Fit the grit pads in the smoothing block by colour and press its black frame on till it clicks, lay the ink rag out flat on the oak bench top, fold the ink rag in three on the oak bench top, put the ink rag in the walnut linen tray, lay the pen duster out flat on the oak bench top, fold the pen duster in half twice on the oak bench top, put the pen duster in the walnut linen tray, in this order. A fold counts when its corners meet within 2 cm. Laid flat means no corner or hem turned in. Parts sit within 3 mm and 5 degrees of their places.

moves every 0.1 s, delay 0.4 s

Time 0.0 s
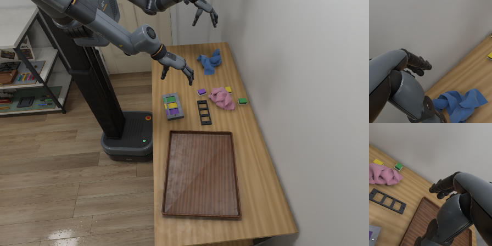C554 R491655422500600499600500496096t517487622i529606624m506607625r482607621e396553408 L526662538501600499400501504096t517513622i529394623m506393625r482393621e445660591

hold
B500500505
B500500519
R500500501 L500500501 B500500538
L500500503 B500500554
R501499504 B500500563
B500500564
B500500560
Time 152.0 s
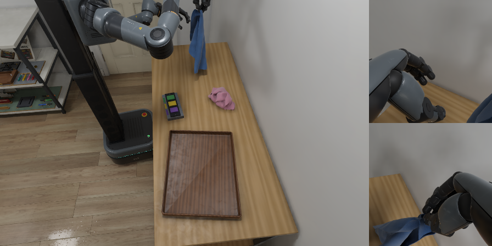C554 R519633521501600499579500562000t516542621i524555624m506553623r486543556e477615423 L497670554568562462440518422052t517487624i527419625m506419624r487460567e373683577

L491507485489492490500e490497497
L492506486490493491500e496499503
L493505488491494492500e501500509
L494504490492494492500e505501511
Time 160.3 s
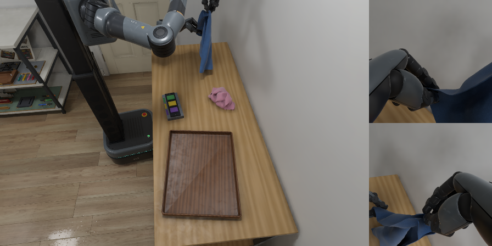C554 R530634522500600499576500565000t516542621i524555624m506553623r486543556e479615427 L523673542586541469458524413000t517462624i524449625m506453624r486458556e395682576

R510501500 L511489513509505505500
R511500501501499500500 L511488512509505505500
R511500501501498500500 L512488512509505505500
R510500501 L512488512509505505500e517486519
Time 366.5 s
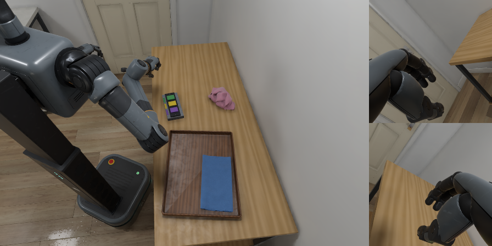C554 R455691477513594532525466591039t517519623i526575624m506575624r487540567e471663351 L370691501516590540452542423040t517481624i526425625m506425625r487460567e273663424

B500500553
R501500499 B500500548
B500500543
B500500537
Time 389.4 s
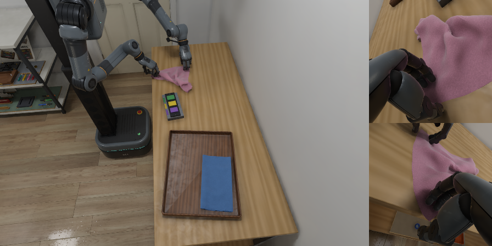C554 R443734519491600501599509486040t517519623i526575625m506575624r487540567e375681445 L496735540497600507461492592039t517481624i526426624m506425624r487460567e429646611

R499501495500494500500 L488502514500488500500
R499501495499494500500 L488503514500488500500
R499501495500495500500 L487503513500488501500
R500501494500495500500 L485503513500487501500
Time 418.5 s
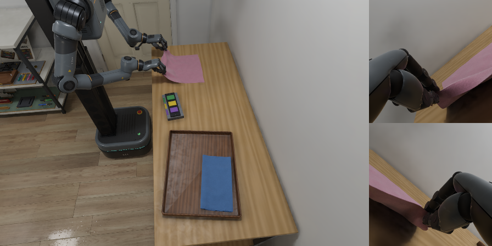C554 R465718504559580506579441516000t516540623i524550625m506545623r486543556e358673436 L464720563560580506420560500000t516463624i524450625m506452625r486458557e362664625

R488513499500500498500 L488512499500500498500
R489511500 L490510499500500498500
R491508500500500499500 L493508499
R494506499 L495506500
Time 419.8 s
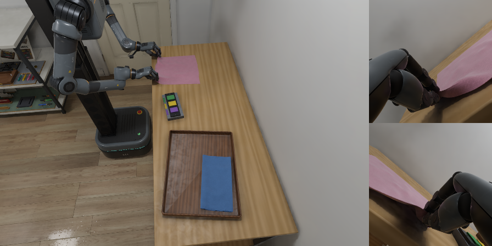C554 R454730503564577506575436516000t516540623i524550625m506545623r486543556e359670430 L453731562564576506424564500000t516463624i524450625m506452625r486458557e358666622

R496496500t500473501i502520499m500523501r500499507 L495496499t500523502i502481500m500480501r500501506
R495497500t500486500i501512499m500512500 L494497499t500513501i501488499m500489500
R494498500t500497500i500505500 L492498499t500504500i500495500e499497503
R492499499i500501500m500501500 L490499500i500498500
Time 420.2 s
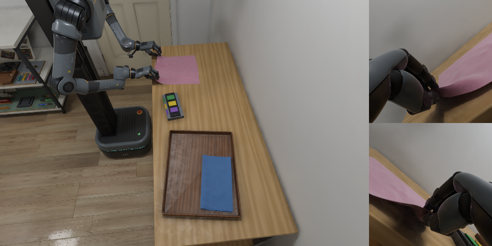C554 R453728503564576506575436516007t517536623i525560626m506559624r487541561e359670430 L453729562565576506424565500009t517465622i525440625m506440624r487458562e358665622

R491500499 L490499500
R491500499 L489500499
R491499499500500501500 L488500498500500501500
R491499499500500502500 L488499498500500502500
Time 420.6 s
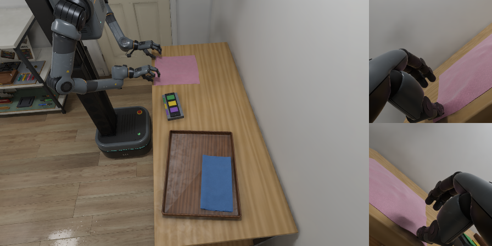C554 R451727503564576506575436516043t517517623i526576625m506576625r487540566e357669429 L450728562565576506424565500042t517482624i526424625m506425625r487459566e357664623

R491497500500500504500 L490496499500500503500
R492493500500500505500 L490493500500500505500
R494488499499500506500 L491489500499500507500
R495484499499500508500 L494485499499500508500
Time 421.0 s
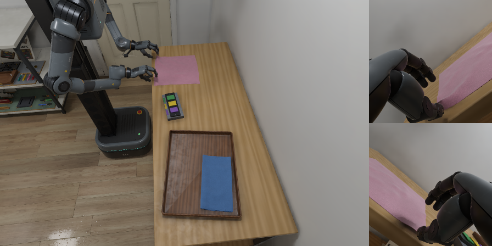C554 R447727502564577506575436516042t517517624i526576625m506576624r487540567e355667428 L445728561564576506423564500042t517482623i526424625m506424625r487459566e355663624

R498481500499500510500 L497481499499500510500
R502478500499500511500 L501477500499500511500
R505476500498501512500 L505476501499500512500
R507475501498501513500 L508476501499499513500
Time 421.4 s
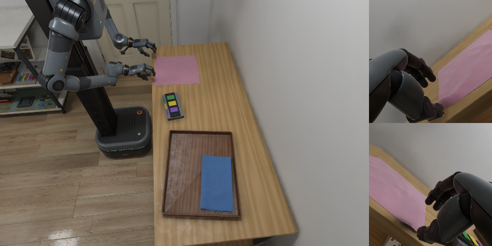C554 R444724502557582505581443516042t517518624i526576625m506576624r487540567e351664427 L440725561557582505418558500042t517482623i526424625m506424625r487459566e351660626

R508478501499500513500 L510479501499499513500e510498505
R508483501499499511500 L511483500499500511500
R507488501499500509500 L510487500500500509500
R505493500499500506500 L506492500500500506500
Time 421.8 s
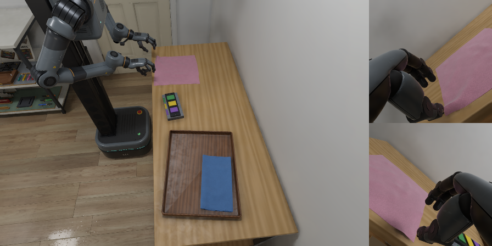C554 R444714502542591503589458517042t517518624i526576625m506576624r487540567e341662433 L441715561543590504410543499042t517482623i526424625m506424625r487459566e349656628

R502496500499500503500 L503496500
hold
L499499500500500500500
hold
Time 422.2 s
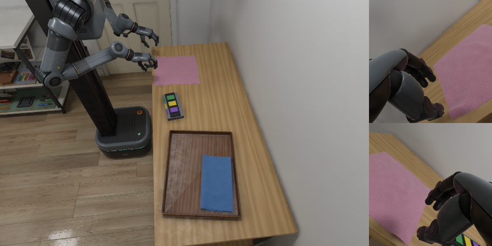C554 R447708502527596503595473517042t517518624i526576625m506576624r487540567e343665437 L444709561528596502404528498042t517482623i526424625m506424625r487459566e353655630

L500500500
L501501500
L500503500500500501500
L500506501500499503500
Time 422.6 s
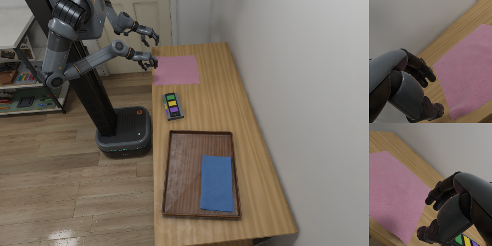C554 R447707502526597502595474518042t517518624i526576625m506576624r487540567e345666437 L444708561527596502404527498042t517482623i526424625m506424625r487459566e355655630

L500510501499499506500
L500515501499499508500
L501519501499498510500
L501522501499497512500
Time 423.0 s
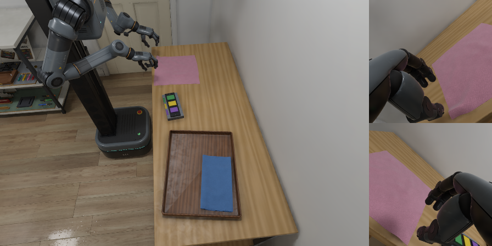C554 R447707502526596502595474518042t517518624i526576625m506576624r487540567e345666437 L444709561526597502403526498042t517482623i526424625m506424625r487459566e355656630

L502524501499497513500
L503525501499498513500
L504524500499498512500e518509496
L504523500499498509500
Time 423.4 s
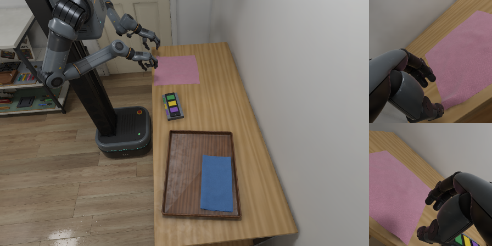C554 R447707502526596502595474518042t517518624i526576625m506576624r487540567e345666437 L444716562513599501401513495042t517482623i526424625m506424625r487459566e357658629

L503522500499499506500
L500519500
L498514500
L498508500
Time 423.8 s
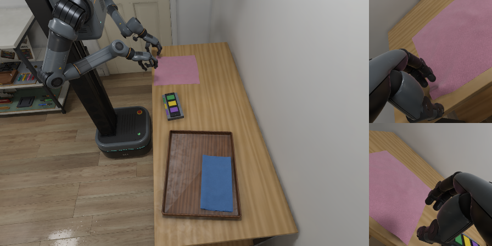C554 R447707502526596502595474518042t517518624i526576625m506576624r487540567e345667437 L444727562495600499401494491042t517482623i526424625m506424625r487459566e363662627

L499504500
L498502499
L496501499
L495501499
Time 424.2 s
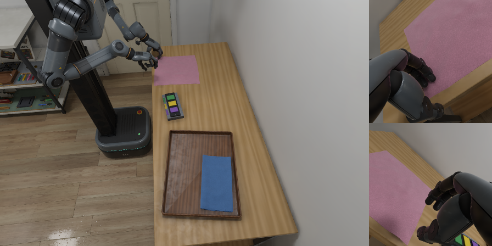C554 R447707502526596502595474518042t517518624i526576625m506576624r487540567e345667437 L444734562491600498401491491042t517482623i526424625m506424625r487459566e365664625

L495501500
L496501500
L497500500
L498497500
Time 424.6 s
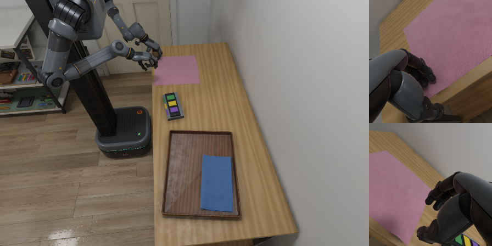C554 R447707502526596502595474518042t517518624i526576625m506576624r487540567e345667437 L443734561491600498401491491042t517482623i526424625m506424625r487459566e364664625

L500492500
L502485500
L502480499
L503476499
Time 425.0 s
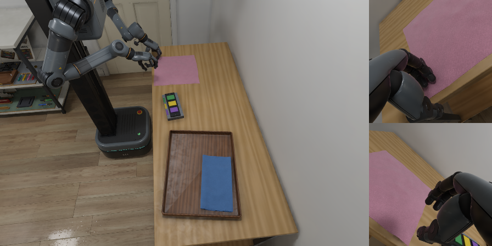C554 R447707502526596502595474518042t517518624i526576625m506576624r487540567e345667437 L442734561491600498401491491042t517482623i526424625m506424625r487459566e363664625

L504475499e508496505
L504479498
L503485498
L501491499
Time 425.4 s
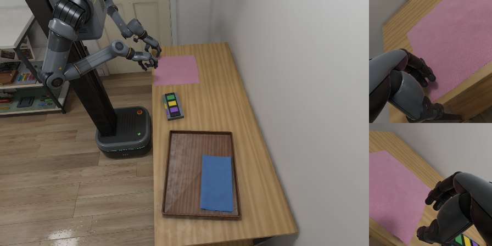C554 R447707502526596502595474518042t517518624i526576625m506576624r487540567e345667437 L443728561491600498401491491042t517482623i526424625m506424625r487459566e363663626

hold
hold
hold
R500501500 L501501500
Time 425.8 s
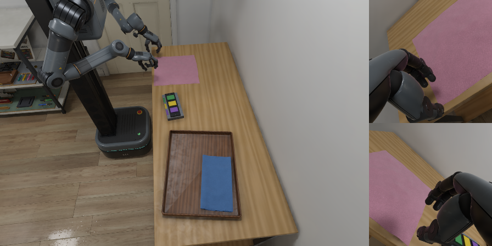C554 R447707502526597502595474518042t517518624i526576625m506576624r487540567e345667437 L444719560491600498401491491042t517482623i526424625m506424625r487459566e366662627

R500502500500500501500
R501505500500500503500 L500503499
R502507500500500504500 L499505499
R502512499499500506500 L499507499500501500500
R503516499499500508500 L499509499
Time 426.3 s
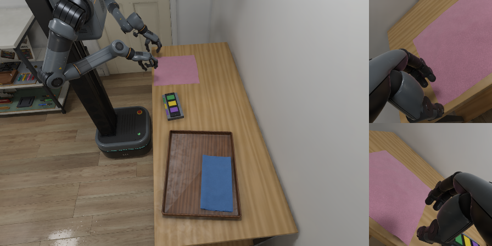C554 R447707502526597502595474518042t517518624i526576625m506576624r487540567e345667437 L444719561491600498401491491042t517482623i526424625m506424625r487459566e366662627

R504518499499501510500 L499512498500502500500
R504519499499501510500 L499513498
R504521499499500511500 L499513499500501500500
R504522499499500511500 L499513499500502500500
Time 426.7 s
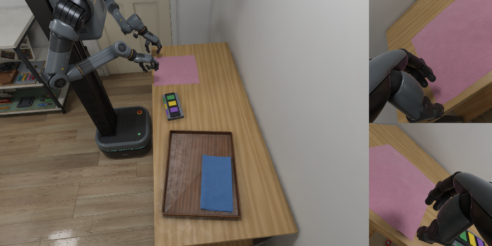C554 R447712502519598501597482518042t517518624i526576625m506576624r487540567e347669438 L444722560491600499401491492042t517482623i526424625m506424625r487459566e366663627

R505521500499501511500 L499514499
R505521499498501510500 L500513499500501500500
R504520499499500507500 L499512500
R502518499500500504500 L500510500
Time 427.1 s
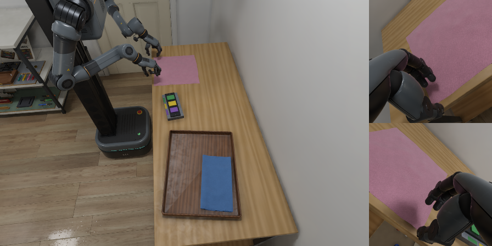C554 R449721502503600499598497517042t517518624i526576625m506576624r487540567e353673440 L443727560491600499401491494042t517482623i526424625m506424625r487459566e365664626

R501515499 L499508499
R500511500 L499506500
R500506500 L500503500
L500502500
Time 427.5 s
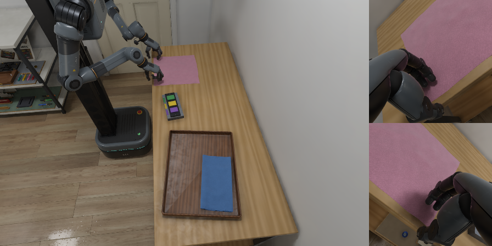C554 R450730501490599498598510517042t517518624i526576625m506576624r487540567e360677443 L443733559491600499401491495042t517482623i526424625m506424625r487459566e365664625

R500501500 L499502500
R498501500 L497502501
R495501499500500499500i500501500 L494502500500501500500i500499500
R492501499 L491502500e496496503
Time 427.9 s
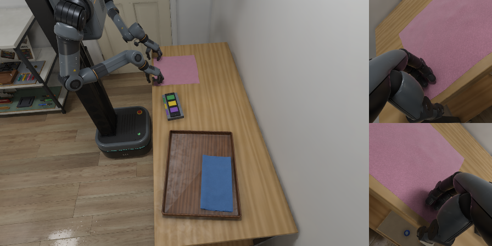C554 R450734501490599498598511516041t517518624i526575625m506576624r487540567e361677443 L443735559491600499401491495041t517482623i526425625m506424625r487459566e365665624

R489501499500500499500 L488502499500500500500
R488501499 L488502499
R488501499500500499500 L487502499500500499500i500501500
R489501499i500499500 L487502499
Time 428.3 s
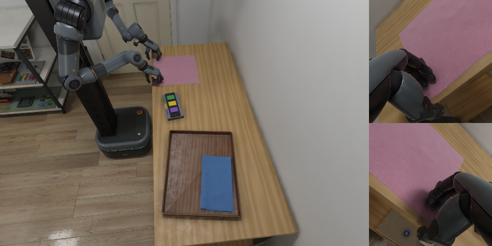C554 R449734501491600498598509516042t517518624i526576625m506576624r487540567e359677443 L442735559492600499400492496042t517482623i526423625m506424625r487459566e364665624

R489501499 L488502499
R491501499500500499500 L490503499500500500500i500502500
R494501500 L493503500
R497501500 L495502500
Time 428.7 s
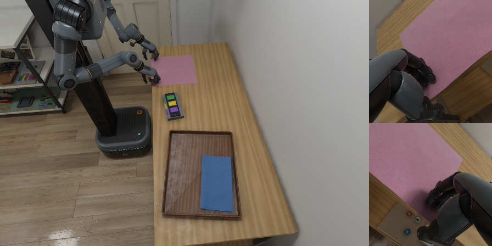C554 R444734501493600498598508516042t517518624i526577625m506576624r487540567e355674442 L437735559494600499400494496042t517482623i526423625m506424625r487459566e360663625

hold
hold
Ri500499500
hold
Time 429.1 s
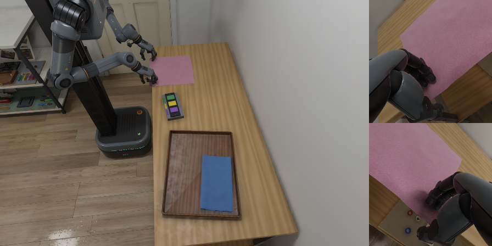C554 R441734500494600498598506516042t517518624i526576625m506576624r487540567e351672441 L434735558495600499400495496042t517482623i526424625m506424624r487459566e357663625

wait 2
R500500500500500500500 L499501501501500500500
R500498500500500498500 L499500501501500498500
R499497499500500495500 L499498501501500495500
R498496499501500492500 L498496500501500492500
R496496499501500488500e485489496 L496496500501500489500i500499500e488496500
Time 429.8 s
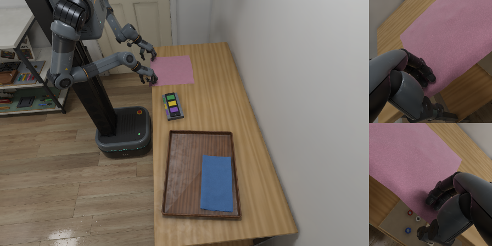C554 R441734500494600498598507516042t517518624i526576625m506576624r487540567e351672441 L434735558495600499400494496042t517482623i526424625m506424624r487459566e357662625

R495497499501500485500i500501500 L495497500501500486500
R494499499502500483500 L494500500501500483500
R494501499502500482500 L494502499501500482500
R494504500502499482500 L494504499502501482500
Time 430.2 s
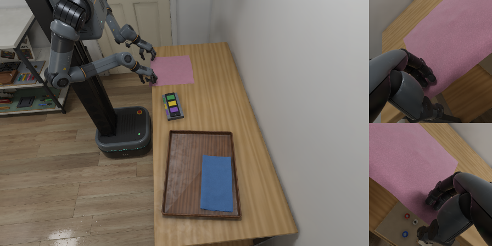C554 R441733500500600499599500516041t517518624i526575625m506576624r487540567e348670440 L434734558502600500400502496041t517482623i526425625m506424625r487459566e354662625

R494507501501499483500 L495506500502501482500e496501497
R493510501502499483500 L496507500501500483500
R495510500502499482500 L497508500501500483500
R498509498502499482500 L498508499502501482500
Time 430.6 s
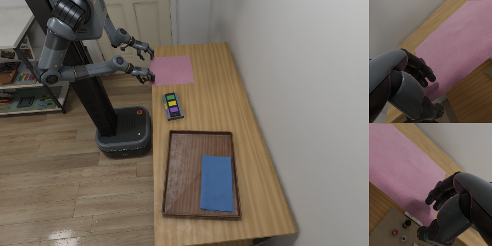C554 R439732499525597501596476516042t517518624i526576625m506576624r487540567e338664442 L432734558525597503403525496042t517482623i526424625m506424625r487459566e347660623

R499508499503499482500 L499507499502501482500
R500507500503499483500 L500507501501501483500
R501507501502500484500 L500508501501501484500
R501506500501500487500 L501507500501500487500
